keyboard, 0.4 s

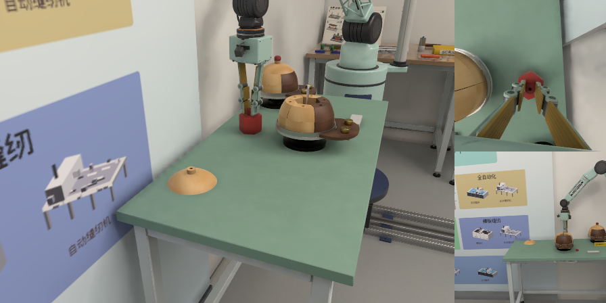R 70 421 1247, 0 100 0, -77 0 64, 25. Base. Camera 512, -1 43 90, 100 2 0

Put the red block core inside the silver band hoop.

> d7 r30 s5 e1 x25
